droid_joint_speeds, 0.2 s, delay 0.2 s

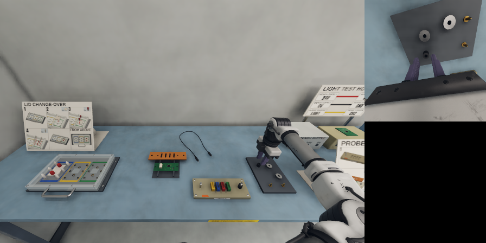R joints 78 91 -91 75 -89 90 -95, 706 -402 61, 0 -1 -100, -100 -3 0, 30. Torso joints 680. Base. Camera 258 2 609, 82 2 -57, 2 -100 0

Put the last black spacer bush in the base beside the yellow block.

[0.01, -0.06, -0.05, 0.02, -0.04, -0.06, 0.00, 0.73, 0.000, 0.000, 0.000, 0.00]
